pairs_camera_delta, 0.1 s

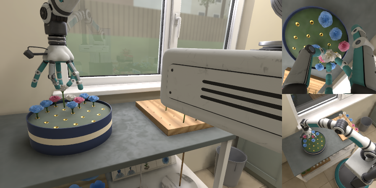R -316 -39 650, -3 96 28, 7 -27 96, 38, tips 0 -26 146, 92 -30 144, 15 22 147, -17 22 146, -89 -29 145. Base. Camera 347, 3 -96 -28

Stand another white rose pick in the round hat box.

position x=-2 y=+2 z=+1 rotation rx=+0.1 ry=-0.2 rz=+0.6 grip=-15 thumb thumb_x=+0 thumb_y=+6 thumb_z=-2 index index_x=-2 index_y=+1 index_z=+1 middle middle_x=-3 middle_y=-6 middle_z=-2 ring ring_x=+3 ring_y=-5 ring_z=-2 little little_x=+0 little_y=+0 little_z=+0
